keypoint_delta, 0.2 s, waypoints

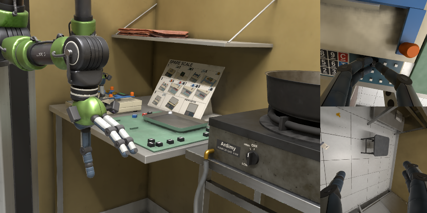R -99 275 690, 45 81 -38, 62 -58 -53, 126, tips 0 -75 146, 12 74 147, -12 74 147. L -299 357 1690, -3 100 3, 69 4 -72, 5, tips 0 12 146, 12 -11 147, -12 -10 146. Base. Camera 423, 1 21 98, 100 -5 0

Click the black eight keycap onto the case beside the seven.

R500500500t500500500i500500500m500500500 L500508500503500497497499503t500500500i500500500m500500500 B500500500
